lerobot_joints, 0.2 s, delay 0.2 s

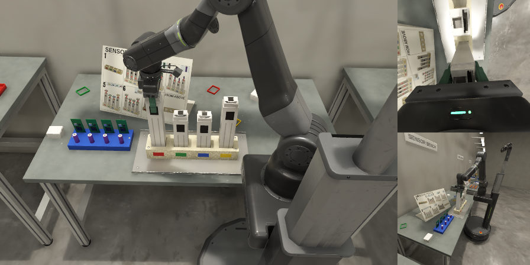R joints -67 39 85 1 56 -23, 312 444 258, 0 1 -100, -100 0 0, 45. Torso joints 499. Base. Camera -469 282 926, 70 0 -72, 2 -100 2
{"j1.pos": -67.5, "j2.pos": 39.1, "j3.pos": 84.7, "j4.pos": 0.5, "j5.pos": 55.9, "j6.pos": -23.0, "grip.pos": 41, "t1.pos": 499.2, "forward.pos": 0.0, "left.pos": 0.0, "turn_left.pos": 0.0}

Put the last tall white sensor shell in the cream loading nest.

{"j1.pos": -67.4, "j2.pos": 40.3, "j3.pos": 85.5, "j4.pos": 0.6, "j5.pos": 54.0, "j6.pos": -23.1, "grip.pos": 31, "t1.pos": 499.3, "forward.pos": 0.0, "left.pos": 0.0, "turn_left.pos": 0.0}
